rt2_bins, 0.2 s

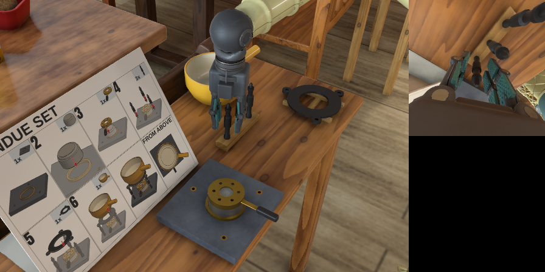R 661 112 80, 0 0 -100, -93 -37 0, 40. Camera 216 824 770, 44 -61 -66, -81 -58 0

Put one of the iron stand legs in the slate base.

0 128 128 128 128 128 128 255
